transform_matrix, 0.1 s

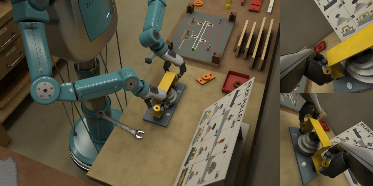R 442 -176 941, -1 0 -100, 87 49 -1, 22, tips 14 28 124, 24 63 125, 7 67 125. L 445 30 935, 1 1 -100, -95 -30 -1, 22, tips 15 -26 124, 23 -63 125, 6 -65 125. Base. Camera 728 -898 1899, -30 60 -74, 92 40 -4
right matrix: -0.495 0.869 -0.008 0.442 0.869 0.495 -0.003 -0.176 0.002 -0.008 -1.000 0.941; gripper: 0.022; thumb: 0.014 0.028 0.124; index: 0.024 0.063 0.125; middle: 0.007 0.067 0.125
left matrix: 0.300 -0.954 0.007 0.445 -0.954 -0.300 0.007 0.030 -0.005 -0.008 -1.000 0.935; gripper: 0.022; thumb: 0.015 -0.026 0.124; index: 0.023 -0.063 0.125; middle: 0.006 -0.065 0.125
base: 0.000 0.000 0.000

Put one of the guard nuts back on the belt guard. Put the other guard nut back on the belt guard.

right matrix: -0.495 0.869 -0.010 0.442 0.869 0.495 0.000 -0.176 0.005 -0.009 -1.000 0.937; gripper: 0.007; thumb: 0.015 0.041 0.120; index: 0.023 0.058 0.124; middle: 0.007 0.059 0.122
left matrix: 0.301 -0.954 0.006 0.446 -0.954 -0.301 0.007 0.030 -0.005 -0.008 -1.000 0.935; gripper: 0.008; thumb: 0.015 -0.040 0.121; index: 0.023 -0.058 0.124; middle: 0.006 -0.057 0.123
